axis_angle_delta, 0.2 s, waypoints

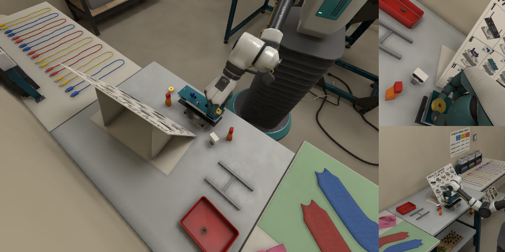R 663 -258 111, -4 5 -100, 92 -40 -6, 9, tips 14 30 124, 16 64 125, 6 44 68, -9 40 60, -21 39 54. Base. Camera 1043 -207 630, -46 -20 -87, -43 90 2

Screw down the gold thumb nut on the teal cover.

position: 0.0 0.0 0.0; rotation: -0.06 0.06 -1.00 31.2; gripper: 0.0; thumb: 0.3 1.4 -0.4; index: 0.2 -1.3 -0.4; middle: 0.0 0.0 -0.2; ring: 0.0 0.1 -0.2; little: 0.0 0.0 -0.1
base: 0.0 0.0 0.0
